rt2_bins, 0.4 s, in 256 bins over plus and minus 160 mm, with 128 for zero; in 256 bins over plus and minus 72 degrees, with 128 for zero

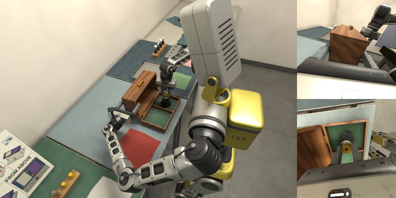R 300 -255 106, 1 0 -100, -100 0 -1, 29. L 461 -85 155, -13 -99 0, -99 13 8, 91. Base. Camera 95 503 910, 27 -63 -73, -94 -33 -6

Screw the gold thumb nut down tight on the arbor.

0 129 128 128 128 128 113 200 128 128 128 128 128 128 50 128 128 128
